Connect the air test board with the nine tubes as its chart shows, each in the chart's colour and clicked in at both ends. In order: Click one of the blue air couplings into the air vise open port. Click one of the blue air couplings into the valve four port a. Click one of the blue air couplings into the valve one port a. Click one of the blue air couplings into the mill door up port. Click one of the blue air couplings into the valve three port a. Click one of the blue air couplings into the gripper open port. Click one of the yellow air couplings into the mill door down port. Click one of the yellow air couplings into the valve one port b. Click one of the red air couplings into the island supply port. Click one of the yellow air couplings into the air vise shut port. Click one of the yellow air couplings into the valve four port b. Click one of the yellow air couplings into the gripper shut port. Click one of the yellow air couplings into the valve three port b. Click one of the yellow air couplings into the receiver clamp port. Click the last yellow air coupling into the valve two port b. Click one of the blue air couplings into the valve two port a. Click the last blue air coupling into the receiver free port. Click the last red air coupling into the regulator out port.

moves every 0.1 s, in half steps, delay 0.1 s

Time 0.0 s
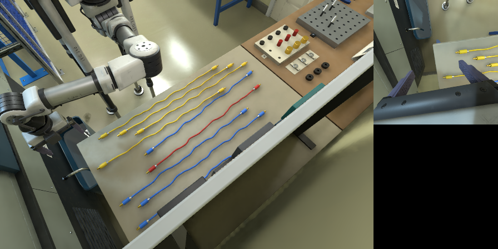C565 R395664311500600500574500567110e471616360

hold
R500494500
R500482500e500482500
R500464500e500464500
R500450500e500452500
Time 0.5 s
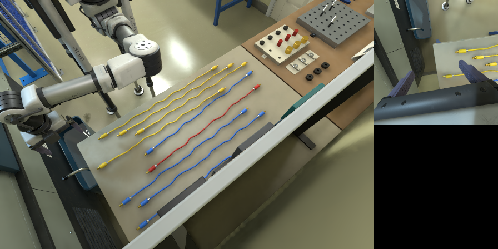C565 R395661311500600500574500567110e471615360

R500444500e499450502
R500456500e500458500
R500460500e500458500
R500466500e501460498
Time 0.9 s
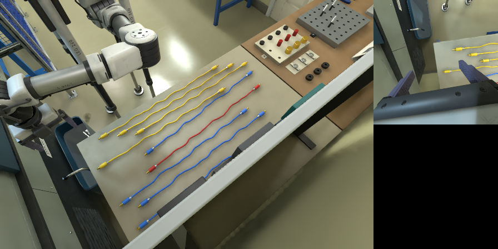C565 R395651311500600500574500567110e470605360

R500474500e501468498
hold
hold
hold
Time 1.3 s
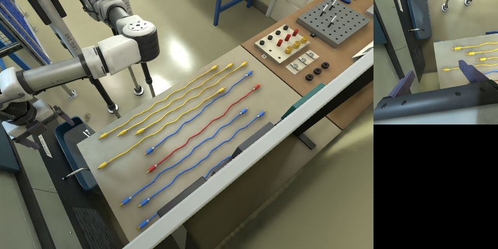C565 R395647311500600500574500567110e471599360

hold
hold
B500502499
R500500500 B498508496
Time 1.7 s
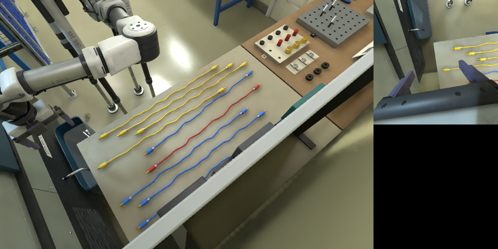C565 R395647311500600500574500567110e471599360

B496516492
B494525487
B493532484
B492537481
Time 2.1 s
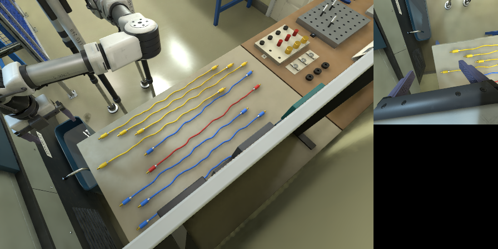C565 R395647317500600500576500565110e472599363

B492539480
B492540480
B492538481
B492534483
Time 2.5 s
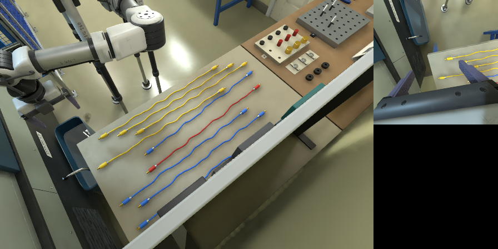C565 R396647329500600500580500560110e475599371

B494528485
B496521489
B497513493
hold
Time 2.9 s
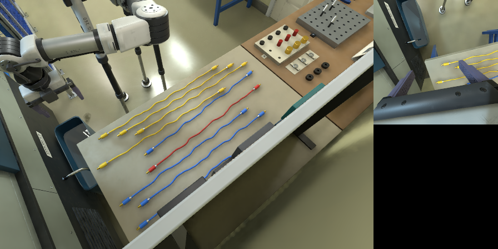C565 R397647338500600500582500557110e477599377

hold
hold
hold
hold
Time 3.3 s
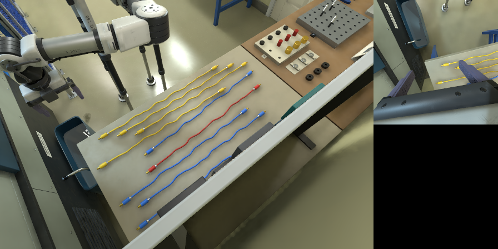C565 R396647338500600500582500557110e478599377

hold
hold
hold
E505508
E512519
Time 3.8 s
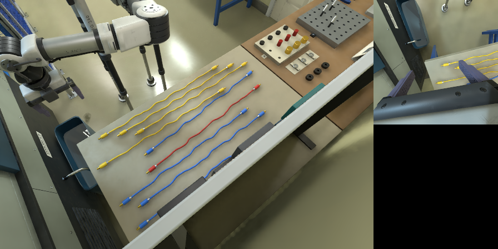C565 R397647338500600500582500557110e478599377

E516525
hold
hold
hold
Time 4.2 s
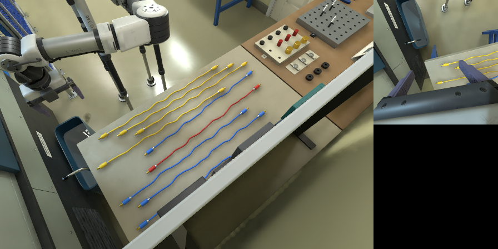C565 R397647338500600500582500557110e478599377

hold
hold
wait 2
R515502496500486500495
R530504492502470501488
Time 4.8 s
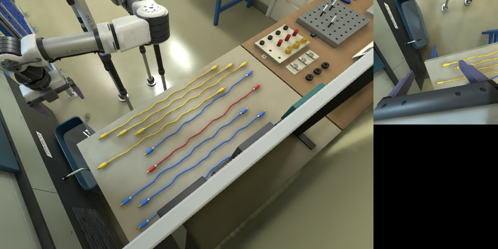C565 R397647338500600500582500558110e478599377

R541506490503460502500
R544506489504458505484
R550508488505452506500
R556508486506446509489
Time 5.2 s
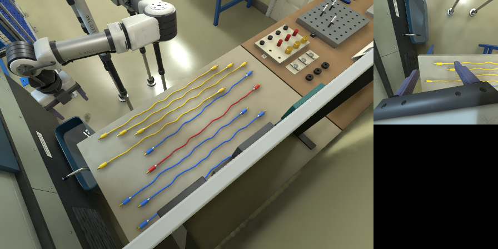C565 R405648336498600502562500578088e483599380

R566510482506440512500
R571512481506434516487
R578512476505426521500
R583512472502420526485
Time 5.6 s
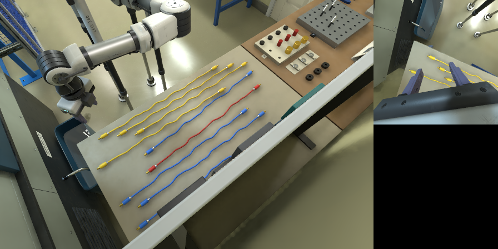C565 R419651333487599503522500597064e494602387

R588512469498414530500
R589512467494412533485
R593512465488410535500
R596512464480410535500
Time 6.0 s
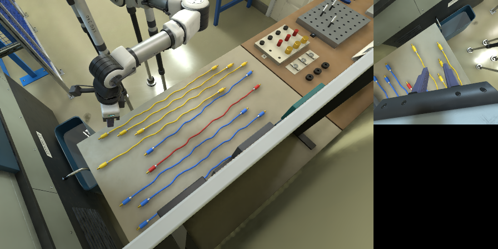C565 R437653326468594487462500593035e509609402

R598512464473414532500
R596510464469418527500
R589508467467422523500
R583508468465428519500
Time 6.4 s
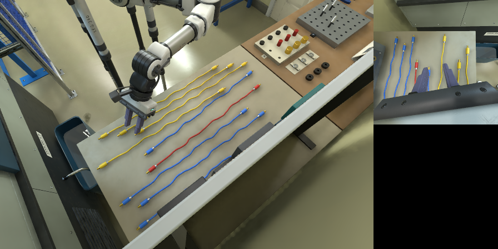C565 R457655318468580449416501554035e521617423

R577506470464436514500e511562551
R572504474467442509500e504574537
R565502480469448505500
R559500485472452502500
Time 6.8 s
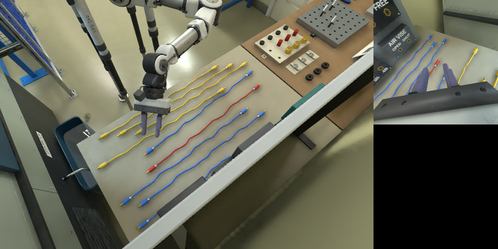C565 R472656313490562422401500512035e524628435

R551500487474458499500
R545500488478464497500
R529502493487476498500
hold
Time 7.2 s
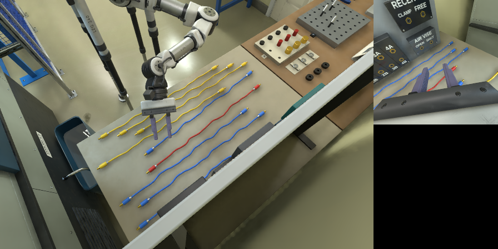C565 R482656310513548413401500485035e522642437

R500500500498498499500
hold
hold
hold
R495506479504506498500
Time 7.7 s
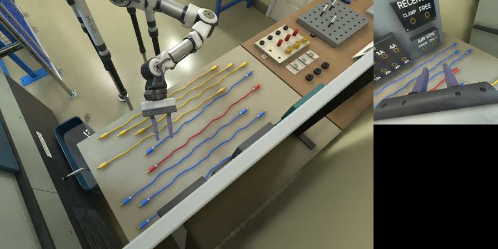C565 R483657310515547413402500483035e521645437

R488512458508514496500
R479522429512522494500e495456441
R473528413516528491500
R471532402515532489500
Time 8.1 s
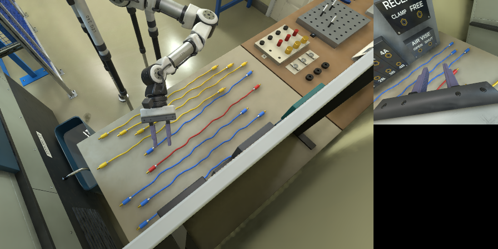C565 R480659302509551414400503491035e521640430

R472534400515534489500
R472534400516534487500
R471528402515532486500
R469524401513532485500
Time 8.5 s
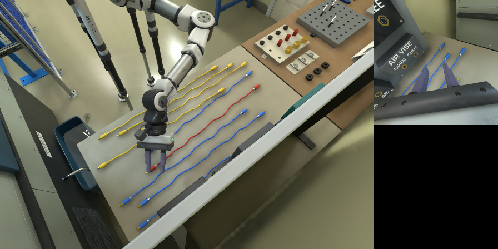C565 R475666282495560420402511515035e515629411

R471524402510530485500
R476534408509526487500
R480548420508520489500
R488552443503512492500
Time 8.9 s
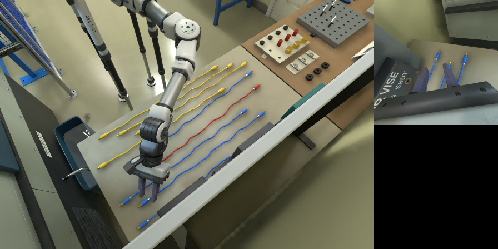C565 R469671262485568428409518536035e500626392

R494546467
R500526486
R501510496500500500500
hold
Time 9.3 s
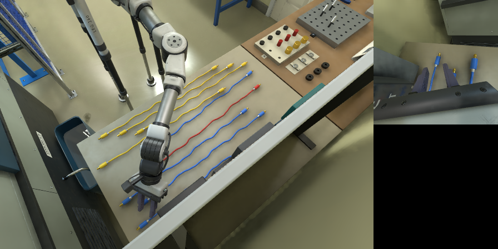C565 R467680254483569430411521541035e490630384

hold
R494508484
R488514468
R483526459500498500500
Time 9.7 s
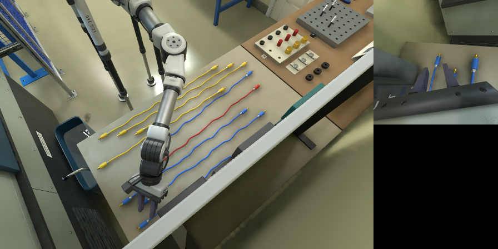C565 R467680253483569430411521541035e489631383

R485532463
R488534475
R494530484
R496518492
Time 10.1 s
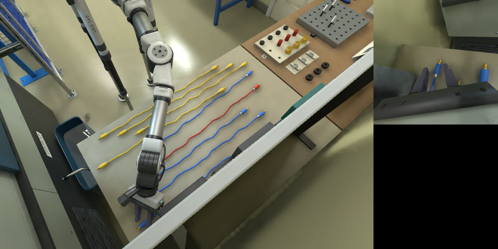C565 R464686245484569430411521541035e477634376

hold
R501502498
hold
hold
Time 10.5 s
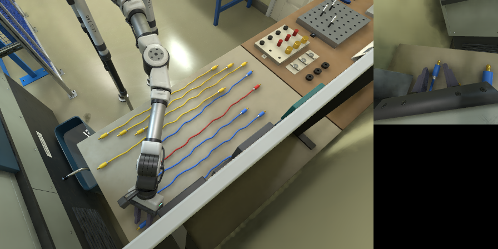C565 R463689245484569430411521541036e474635375

R500504500501500498464
R500508497
hold
hold
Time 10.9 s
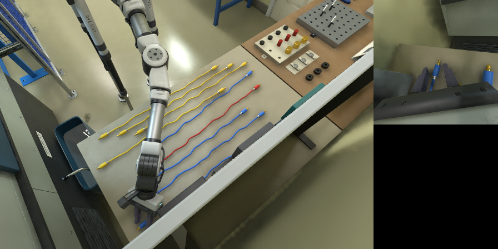C565 R463689245484570430411521541032e474635375

R501506498
hold
hold
hold
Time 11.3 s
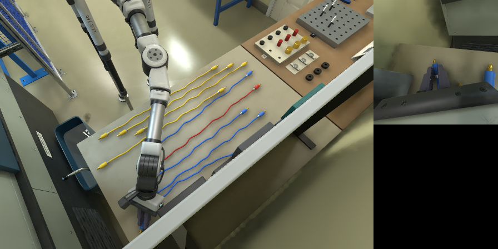C565 R463689244484569430411521541013e473635375

hold
R501494513500492503500
R503482527502484504500
R507466546501474506500
R508458559503466507500
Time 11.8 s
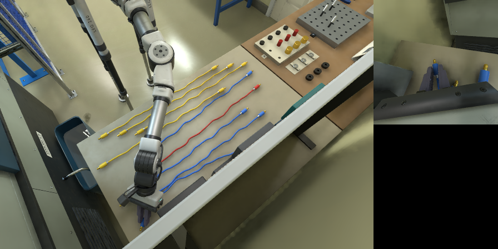C565 R464687248489570429408520534013e479633377

R516458565501462508500
R521460564501460508500
R528464561501460508500
R533466557501460508500
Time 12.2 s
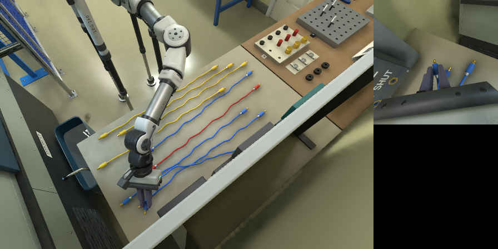C565 R467679261504570428401514508013e494624386

R543470554501460508500
R551474550500460507500
R559476548500460507500
R563480546499460509500
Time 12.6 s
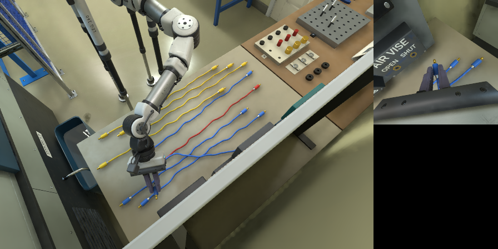C565 R476673272520570432402509481013e501620392

R565482547497458508500
R561484542498460506500
R557494520498462506500
R552508495498464506500
